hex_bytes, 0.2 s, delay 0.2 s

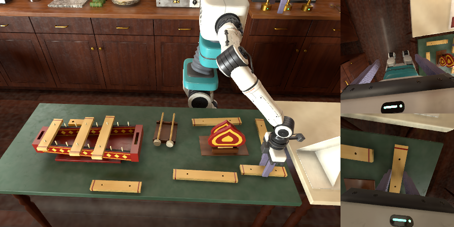R 405 851 576, 0 100 0, -6 0 -100, 41. L 530 391 1219, 0 100 0, -5 0 -100, 128. Base. Camera 871, 0 68 74, 100 0 0

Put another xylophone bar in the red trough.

7FE7FD6F9800800800C18800800800800800800000800800800
